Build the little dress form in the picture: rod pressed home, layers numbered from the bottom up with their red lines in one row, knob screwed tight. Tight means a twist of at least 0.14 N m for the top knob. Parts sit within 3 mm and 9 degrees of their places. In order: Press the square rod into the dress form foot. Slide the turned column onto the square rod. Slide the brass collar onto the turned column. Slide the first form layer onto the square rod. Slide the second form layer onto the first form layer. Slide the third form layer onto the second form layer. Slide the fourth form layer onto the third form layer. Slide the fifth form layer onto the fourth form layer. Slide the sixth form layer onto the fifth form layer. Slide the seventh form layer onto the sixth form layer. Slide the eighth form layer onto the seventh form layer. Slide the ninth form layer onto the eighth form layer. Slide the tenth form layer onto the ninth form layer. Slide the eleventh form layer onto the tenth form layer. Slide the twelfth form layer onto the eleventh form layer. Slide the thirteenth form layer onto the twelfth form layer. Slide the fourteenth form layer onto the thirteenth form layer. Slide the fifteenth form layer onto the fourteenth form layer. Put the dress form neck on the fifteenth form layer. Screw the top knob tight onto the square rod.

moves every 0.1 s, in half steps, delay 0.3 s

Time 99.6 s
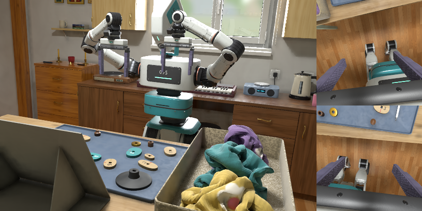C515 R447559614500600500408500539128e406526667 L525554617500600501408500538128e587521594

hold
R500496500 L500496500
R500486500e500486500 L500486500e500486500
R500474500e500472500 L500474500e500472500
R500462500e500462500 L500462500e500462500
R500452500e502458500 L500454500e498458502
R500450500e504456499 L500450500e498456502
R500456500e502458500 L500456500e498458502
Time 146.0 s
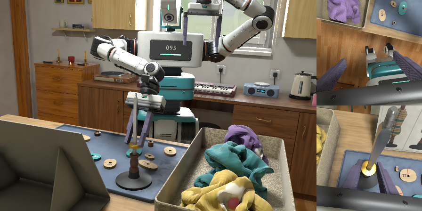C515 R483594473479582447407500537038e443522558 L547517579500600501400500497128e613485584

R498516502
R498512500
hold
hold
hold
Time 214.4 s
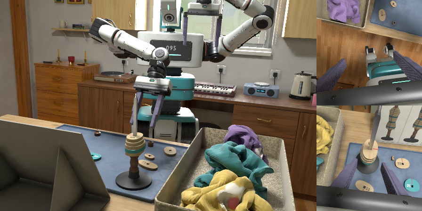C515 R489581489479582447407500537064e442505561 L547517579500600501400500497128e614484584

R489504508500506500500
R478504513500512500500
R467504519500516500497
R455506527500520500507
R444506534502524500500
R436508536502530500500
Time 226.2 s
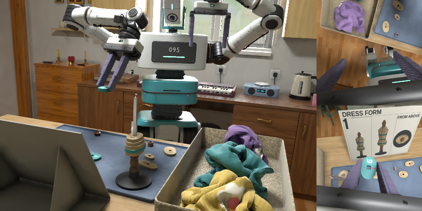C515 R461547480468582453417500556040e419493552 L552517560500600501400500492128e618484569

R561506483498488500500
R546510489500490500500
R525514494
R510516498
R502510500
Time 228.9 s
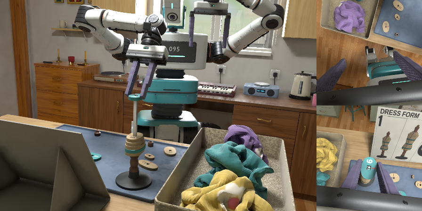C515 R484553473479582447407500537040e432494544 L552517560500600501400500492128e618484568

hold
hold
R500504500
R500508500
R500514498
R500520498
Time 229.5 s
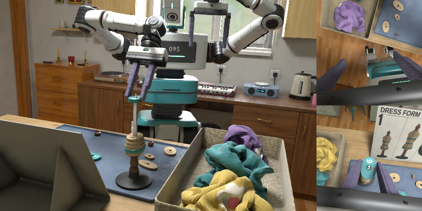C515 R484554473479582447407500537040e432495544 L552517560500600501400500492128e618484568

R500526498
R500532498
R500540498
R500546498
R500550498
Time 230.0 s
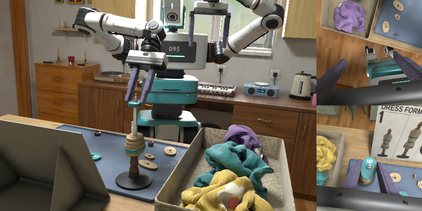C515 R484558473479582447407500537040e432497543 L552517560500600501400500492128e618484568

R500552498
R500550500
R500546500
R500540500
R500534500
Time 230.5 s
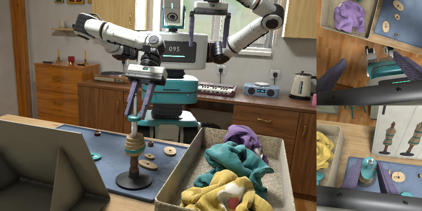C515 R484571473479582447407500537040e432502541 L552517560500600501400500492128e618484568

R500528500
R500522498
R500516500
R500510500
R500506500
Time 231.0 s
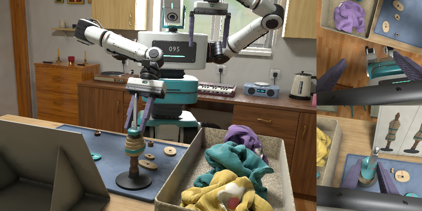C515 R484581473479582447407500537040e432507539 L552517560500600501400500492128e618484568

hold
hold
R500502500500500500518
hold
hold
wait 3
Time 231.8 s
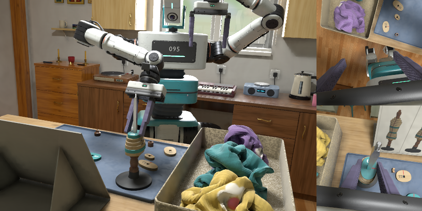C515 R484584473479582447407500537040e432508539 L552517560500600501400500492128e618484568

R502498502
R503496507
R506492515
R510490524
R515488535
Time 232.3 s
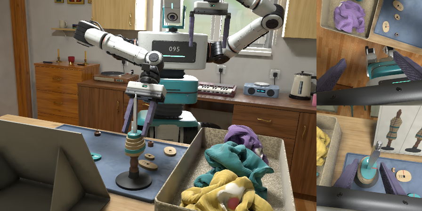C515 R484584474479582447407500537058e432508539 L552517560500600501400500492128e618484568

R516486543e503480507
R516486543
R514488539
R510490528
R505494519
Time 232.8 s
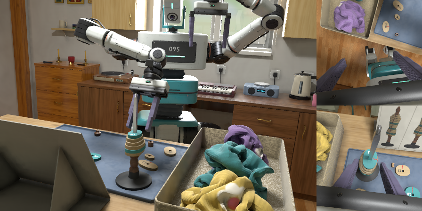C515 R487581481479582447407500537058e433505540 L552517560500600501400500492128e618484569

R504496511
hold
hold
hold
R495502503500502498500
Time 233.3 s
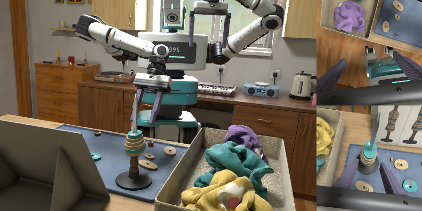C515 R489578488479582447407500537058e433503540 L552517560500600501400500492128e618484569

R489502506502504498500
R482500511504508499500
R475500514507514497500
R464502521511518496500
R456504525513522494500
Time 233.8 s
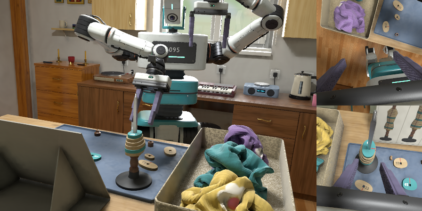C515 R488579489478583448408500539058e433503541 L552517560500600501400500492128e618484569

R449504530513528492500
R444506532514530490500
R443510530514530490500
R443512526514532490500
R446516520514532488500
